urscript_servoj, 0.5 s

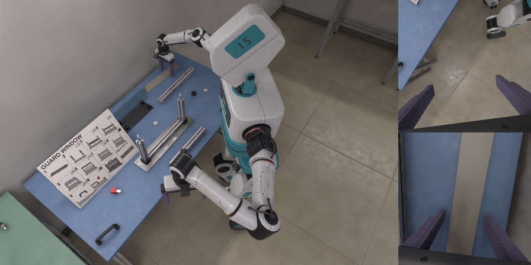R joints 75 69 -113 38 -62 64 -79, 381 -700 773, -1 0 -100, 68 -74 -1, 82. L joints 125 74 -98 113 -70 109 -48, 361 359 1103, 0 0 -100, -100 0 0, 128. Torso joints 371. Base. Camera 360 768 2116, -7 -57 -82, -99 15 -1
servoj([1.3101, 1.2003, -1.9712, 0.6568, -1.0899, 1.1230, -1.3783]) # right
rq_move(93) # right
servoj([2.1855, 1.2846, -1.7140, 1.9681, -1.2266, 1.9065, -0.8423]) # left
rq_move(0) # left
set_torso([0.371])
set_base([0.000, 0.000, 0.0000])

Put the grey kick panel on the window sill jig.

servoj([1.3090, 1.1999, -1.9705, 0.6554, -1.0889, 1.1232, -1.3792]) # right
rq_move(165) # right
set_base([0.000, 0.000, -0.0004])
